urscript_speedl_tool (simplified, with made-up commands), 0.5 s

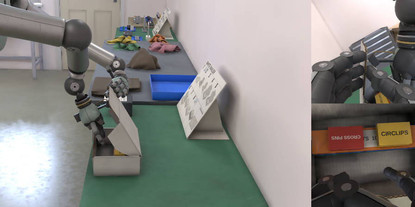R -180 674 1413, 45 89 -5, 6 -9 -99, 48, tips 0 -28 137, 23 -39 43, 0 38 146, -23 -40 40. L -144 513 1512, -3 -14 -99, -83 55 -5, 0, tips 0 10 145, 23 -5 146, 0 -5 146, -23 -4 146. Base. Camera 758, 1 35 94, 100 -4 0

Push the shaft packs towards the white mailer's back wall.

right: speedl(in_tool([-0.004, -0.013, 0.101, -0.05, -0.40, -0.04]), a=5)
right: rq_move(158)
right: set_thumb([0.000, 0.000, 0.000])
right: set_index([0.000, 0.000, 0.000])
right: set_middle([0.000, 0.000, 0.000])
right: set_ring([0.000, 0.000, 0.000])
left: speedl(in_tool([0.000, 0.000, 0.000, 0.00, 0.00, 0.00]), a=5)
left: rq_move(255)
left: set_thumb([0.000, 0.000, 0.000])
left: set_index([0.000, 0.000, 0.000])
left: set_middle([0.000, 0.000, 0.000])
left: set_ring([0.000, 0.000, 0.000])
set_base([0.000, 0.000, 0.000])
